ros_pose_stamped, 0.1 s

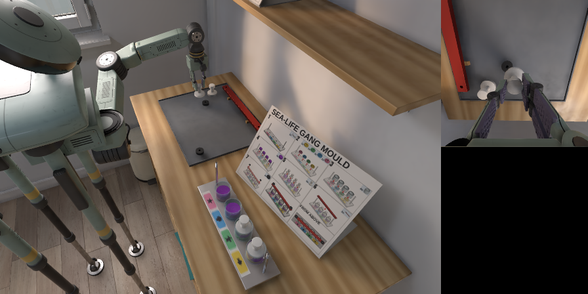R 659 318 123, 1 1 -100, -100 -2 -1, 28. Base. Camera 308 -754 853, 27 64 -72, 92 -40 -1
pose: {position: {x: 0.6588, y: 0.3178, z: 0.1225}, orientation: {x: -0.712, y: 0.702, z: 0.002, w: 0.005}}
gripper: {position: 0.0281}
base: {forward: 0.0000, left: 0.0000, turn_left: 0.000}

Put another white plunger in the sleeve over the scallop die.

pose: {position: {x: 0.6487, y: 0.2640, z: 0.1351}, orientation: {x: -0.713, y: 0.701, z: 0.000, w: 0.001}}
gripper: {position: 0.0225}
base: {forward: 0.0001, left: 0.0000, turn_left: 0.000}
